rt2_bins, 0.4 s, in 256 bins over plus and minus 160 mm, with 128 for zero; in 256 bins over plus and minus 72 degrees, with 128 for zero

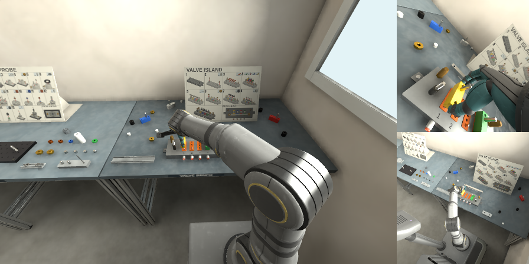R 468 211 76, 0 0 -100, 100 -1 0, 51, tips 12 6 105, 18 70 105, 4 70 105. Base. Camera 22 157 551, 72 -2 -69, -3 -100 0

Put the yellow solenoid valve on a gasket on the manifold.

0 129 125 124 128 128 127 140 128 128 128 128 128 128 128 128 128 128 128 128
